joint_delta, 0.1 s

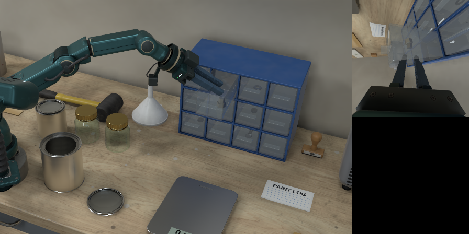R joints 8 54 29 -6 42 24, 563 -134 1116, 80 -18 -57, 37 90 24, 19. Camera 2 -1109 1782, 34 75 -57, 92 -39 4

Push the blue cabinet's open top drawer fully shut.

R528439546604491348500
